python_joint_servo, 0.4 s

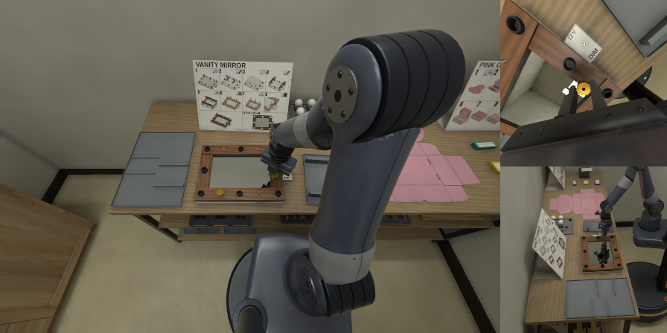R joints -24 31 110 0 39 -132, 381 145 882, 0 0 -100, -40 -92 0, 26. Torso joints 504. Base. Camera 8 167 1515, 52 10 -85, 20 -98 0
arm.servo_j([-0.424, 0.544, 1.918, -0.001, 0.678, -2.310])
arm.gripper.move(0.026)
torso.move(0.504)
base.move(0.000, 0.000, 0.000)

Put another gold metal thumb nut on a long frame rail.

arm.servo_j([-0.638, 0.481, 2.024, 0.006, 0.637, -2.858])
arm.gripper.move(0.000)
